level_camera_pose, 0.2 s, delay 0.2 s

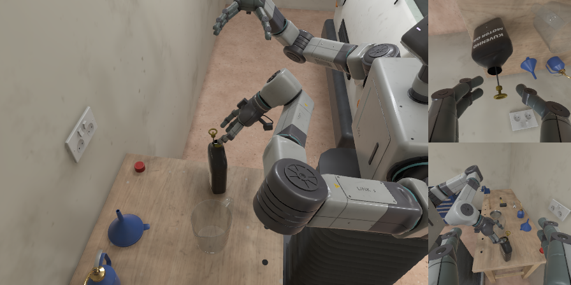R 79 470 850, -22 39 -89, -97 -2 23, 126, tips 0 -75 146, 12 74 147, -12 74 147. L 31 714 685, -63 78 1, -24 -18 -95, 55, tips 0 37 146, 12 -35 147, -12 -36 147. Camera 980, 0 74 67, 100 0 0
R520617463478539411403498523126t500500500i500500500m500500500 L508679421437578501476482405055t500500500i500500500m500500500

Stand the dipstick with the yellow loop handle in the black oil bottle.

L524666421437578501476482405056
